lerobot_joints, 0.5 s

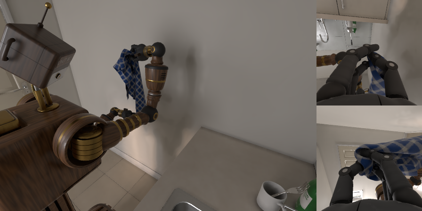R joints 78 2 91 -100 98 -21, 560 -23 1431, 17 97 -17, 14 -19 -97, 1, tips 0 -8 144, 23 -10 141, 0 10 149, -23 -2 144. L joints 17 -5 98 -99 82 25, 567 -22 966, 17 -98 0, 98 17 0, 0, tips 0 4 143, 23 13 140, 0 -11 149, -23 10 141. Torso joints 671. Camera -137 -731 1569, 72 53 -45, 59 -81 -2
{"right_j1.pos": 78.3, "right_j2.pos": 1.8, "right_j3.pos": 91.1, "right_j4.pos": -99.6, "right_j5.pos": 97.8, "right_j6.pos": -20.5, "right_grip.pos": 1, "right_thumb_x.pos": 0.0, "right_thumb_y.pos": -8.2, "right_thumb_z.pos": 144.1, "right_index_x.pos": 23.0, "right_index_y.pos": -10.3, "right_index_z.pos": 141.0, "right_middle_x.pos": 0.0, "right_middle_y.pos": 10.1, "right_middle_z.pos": 149.0, "right_ring_x.pos": -23.0, "right_ring_y.pos": -1.8, "right_ring_z.pos": 144.3, "left_j1.pos": 16.8, "left_j2.pos": -4.9, "left_j3.pos": 98.2, "left_j4.pos": -99.2, "left_j5.pos": 81.7, "left_j6.pos": 25.2, "left_grip.pos": 0, "left_thumb_x.pos": 0.0, "left_thumb_y.pos": 3.7, "left_thumb_z.pos": 143.4, "left_index_x.pos": 23.0, "left_index_y.pos": 12.5, "left_index_z.pos": 139.7, "left_middle_x.pos": 0.0, "left_middle_y.pos": -11.0, "left_middle_z.pos": 148.5, "left_ring_x.pos": -23.0, "left_ring_y.pos": 9.9, "left_ring_z.pos": 141.5, "t1.pos": 671.0}

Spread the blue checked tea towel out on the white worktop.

{"right_j1.pos": 78.3, "right_j2.pos": 1.8, "right_j3.pos": 91.2, "right_j4.pos": -99.6, "right_j5.pos": 97.8, "right_j6.pos": -20.5, "right_grip.pos": 0, "right_thumb_x.pos": 0.0, "right_thumb_y.pos": 15.5, "right_thumb_z.pos": 129.7, "right_index_x.pos": 23.0, "right_index_y.pos": -11.6, "right_index_z.pos": 140.2, "right_middle_x.pos": 0.0, "right_middle_y.pos": -11.7, "right_middle_z.pos": 139.4, "right_ring_x.pos": -23.0, "right_ring_y.pos": -10.5, "right_ring_z.pos": 139.7, "left_j1.pos": 16.8, "left_j2.pos": -4.9, "left_j3.pos": 98.2, "left_j4.pos": -99.2, "left_j5.pos": 81.7, "left_j6.pos": 25.2, "left_grip.pos": 0, "left_thumb_x.pos": 0.0, "left_thumb_y.pos": -18.4, "left_thumb_z.pos": 128.7, "left_index_x.pos": 23.0, "left_index_y.pos": 12.8, "left_index_z.pos": 139.9, "left_middle_x.pos": 0.0, "left_middle_y.pos": 10.7, "left_middle_z.pos": 139.2, "left_ring_x.pos": -23.0, "left_ring_y.pos": 12.6, "left_ring_z.pos": 139.7, "t1.pos": 671.1}
